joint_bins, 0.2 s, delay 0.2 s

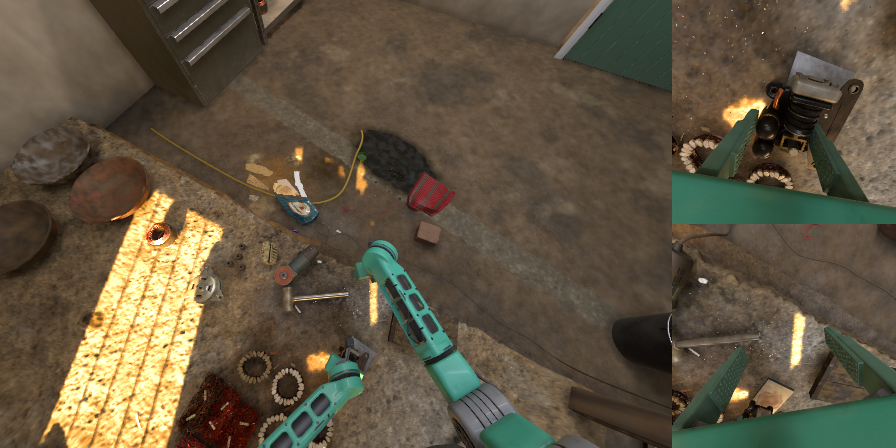R joints -11 -7 4 84 29 -97 40, 367 -167 187, 0 0 -100, 0 -100 0, 104. L joints -68 -24 8 80 21 -76 46, 99 2 101, 1 0 -100, -69 -73 -1, 64. Torso joints 30. Camera 254 -14 1067, 35 -9 -93, -25 -97 0

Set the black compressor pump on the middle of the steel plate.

128 128 128 128 128 128 128 255 123 140 123 112 124 139 130 60 128
